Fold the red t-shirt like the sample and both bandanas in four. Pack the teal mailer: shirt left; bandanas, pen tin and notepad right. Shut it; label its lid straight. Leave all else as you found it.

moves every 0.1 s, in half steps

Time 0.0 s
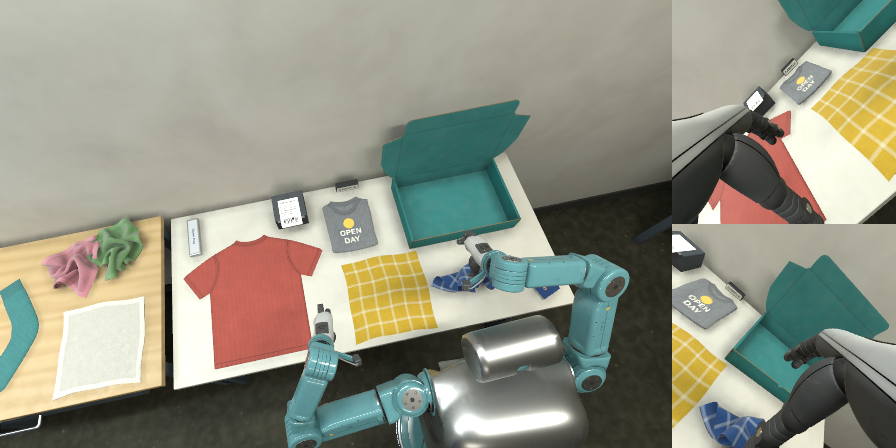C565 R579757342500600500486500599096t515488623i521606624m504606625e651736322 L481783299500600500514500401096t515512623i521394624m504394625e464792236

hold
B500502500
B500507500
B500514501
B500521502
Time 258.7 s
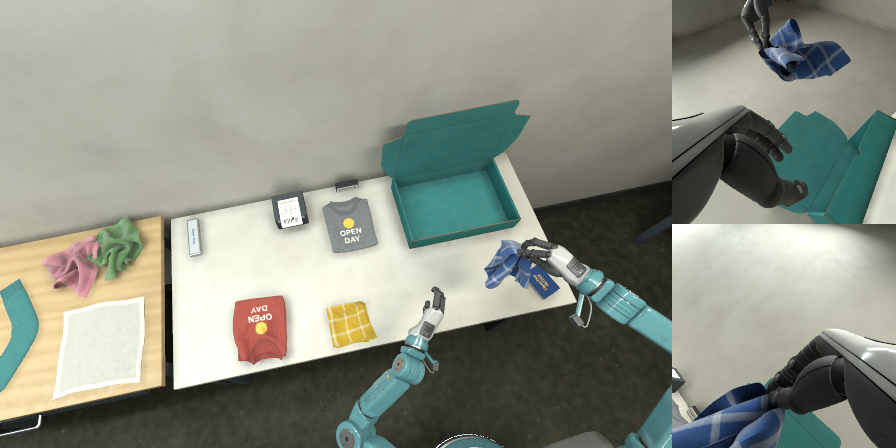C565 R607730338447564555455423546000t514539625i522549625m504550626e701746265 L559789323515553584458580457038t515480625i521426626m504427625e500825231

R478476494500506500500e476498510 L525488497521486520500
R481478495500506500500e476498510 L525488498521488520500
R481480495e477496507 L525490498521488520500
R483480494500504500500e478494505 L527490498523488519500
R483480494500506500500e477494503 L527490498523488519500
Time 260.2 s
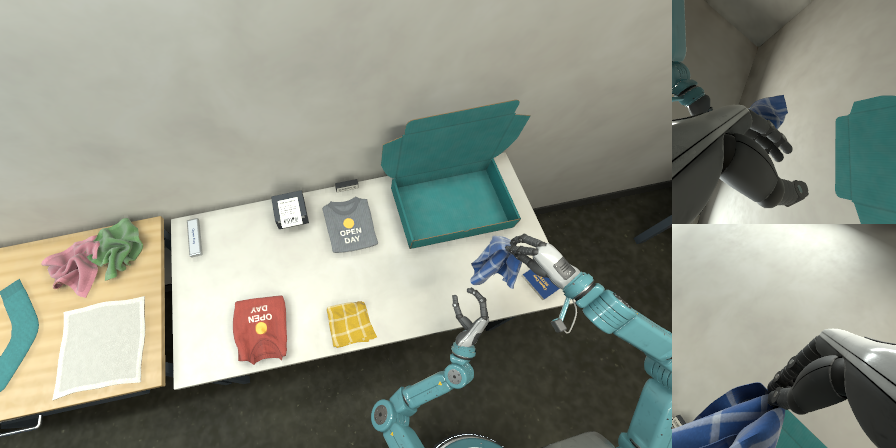C565 R594716335453565560460424551000t514539625i522549625m504550626e684743269 L581781323468491594427566482038t515480625i521426626m504427625e527841242

R488488498500502500500e482502503 L535498501521488520500
R490488497500504500500 L533496502521488520500
R490490497 L533496502521488520500
R493490499 L531496503521488520500
R493492499500502500500 L532496504521488520500e526504507
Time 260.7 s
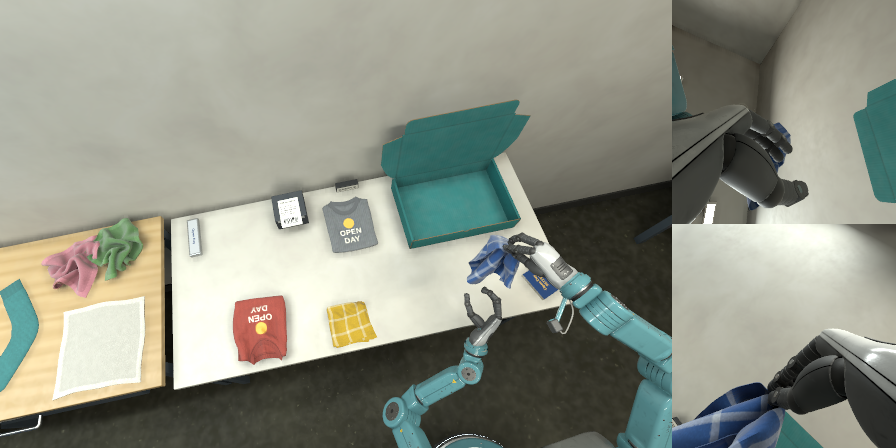C565 R592713334454565561461424552000t514539625i522549625m504550626e679742269 L590779324462467586418555484038t515480625i521426626m504427625e536845243

R493494499 L532496504521488520500e525500507
R493494499500502500500 L532494504522488521500e523498508
R496494500 L530492505521488520500e523496510
R495494498500502500500 L528492506521488520500e520494513
R495494498 L530492505521488520500e515488516
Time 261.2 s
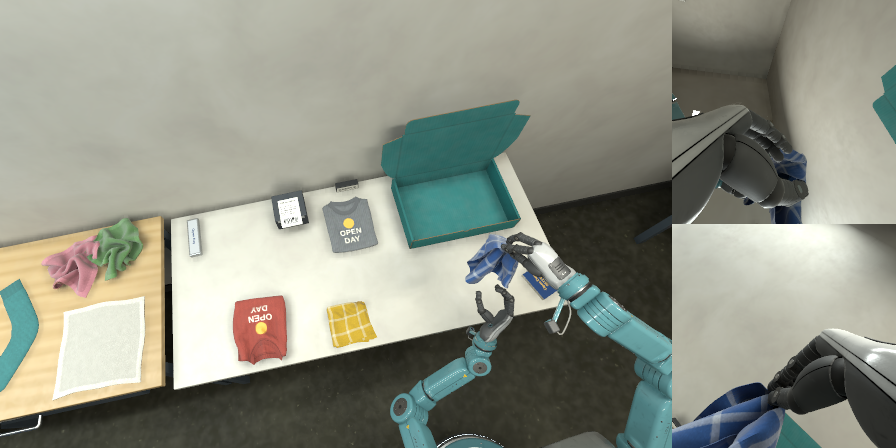C565 R590711334455565562462424552000t514539625i522549625m504550626e676741268 L598776324461444573411542484038t515480625i521426626m504427625e542844245

R496494500 L530490505521488520500
R497496499 L530488505523488519500
R497498499 L529490508521488520500
R497498499502502499500 L527490508521488520500
R497498499 L525490507518488519500
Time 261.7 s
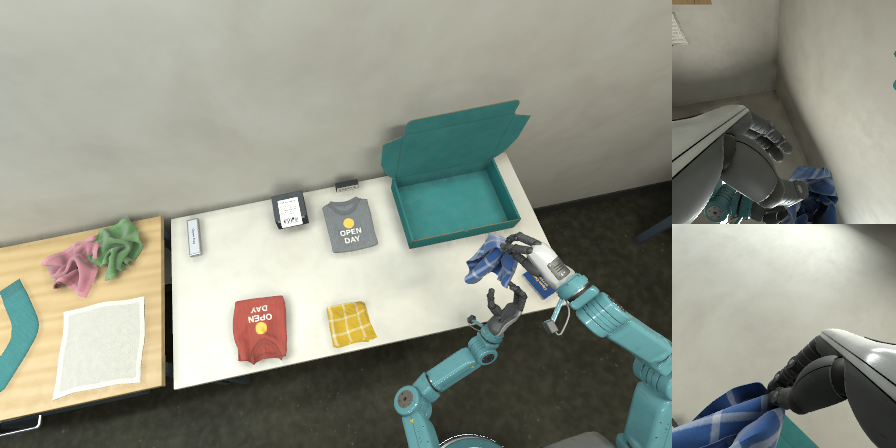C565 R590710334456564563462423552000t514539625i522549625m504550626e675740268 L606773326465424555406529481038t515480625i521426626m504427625e545838251

L519490505514490514500
L516492502511494511500
L507496501507496506500
hold
L500500500
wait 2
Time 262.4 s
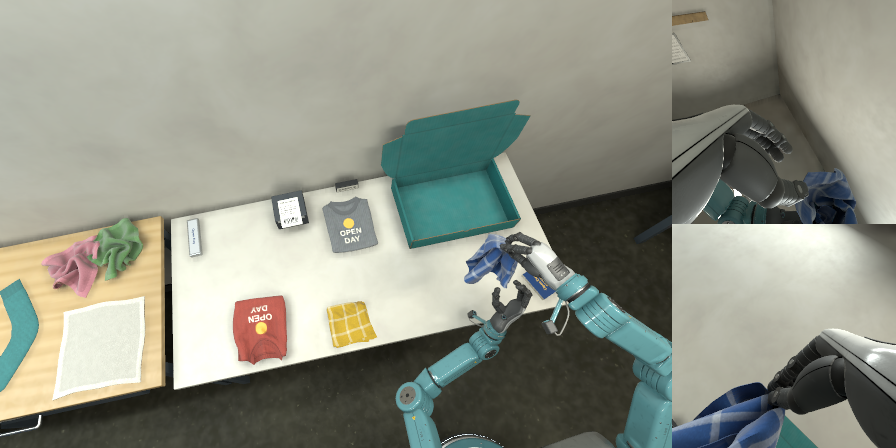C565 R589710334456564563462423552000t514539625i522549625m504550626e675740268 L609771326468419548406524478038t515480625i521426626m504427625e546835253

L498494501t500496500i500504500m500503500
L495488504t500496499i500503499m500501499
L492478507t501487497i500508498m500504499
L491474510t500498500i500502500m500501500
L489470511t500493499i500505500m500503500
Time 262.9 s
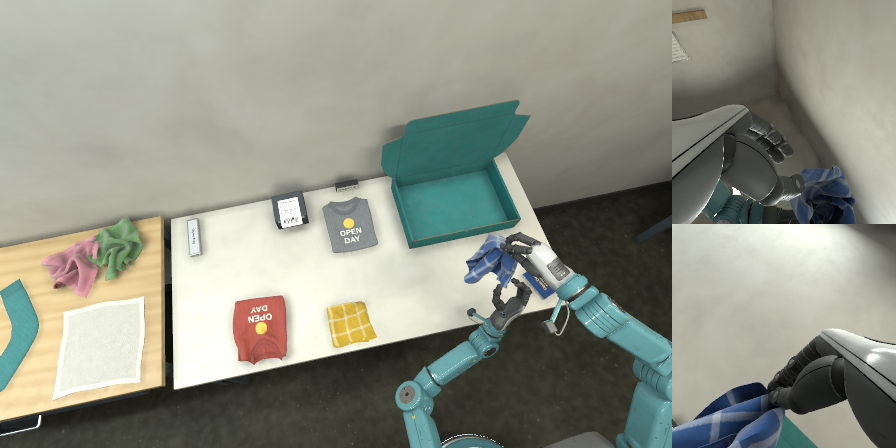C565 R589710334456564563462423552000t514539625i522549625m504550626e675740268 L607767327468419548406524478025t516471623i521433624m504430625e546833255

L488470513t499505501i500498501m500500501
L489472515m500501500
L491474515t500505501
L492480512
L493486509
